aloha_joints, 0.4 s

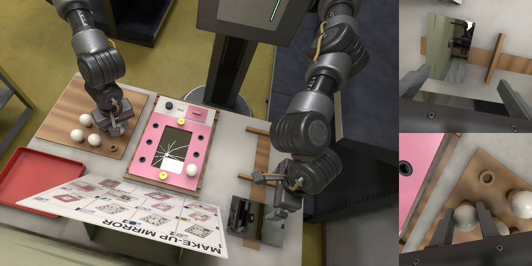R joints 106 39 -122 93 -68 12 101, 554 -344 45, 0 0 -100, 67 -74 0, 35. L joints 105 -9 -147 29 -70 58 -143, 698 147 146, 0 -1 -100, -100 9 0, 110. Torso joints 654. Base. Camera 899 -81 767, -48 0 -88, -18 98 10
[1.834, -0.165, -2.558, 0.506, -1.218, 1.019, -2.500, 1.00, 1.855, 0.673, -2.135, 1.619, -1.181, 0.202, 1.760, 0.32, 0.654, 0.000, 0.000, 0.000]

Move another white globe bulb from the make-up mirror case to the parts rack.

[1.834, -0.164, -2.557, 0.506, -1.219, 1.018, -2.501, 1.00, 1.854, 0.674, -2.135, 1.618, -1.181, 0.202, 1.759, 0.48, 0.654, 0.000, 0.000, 0.000]
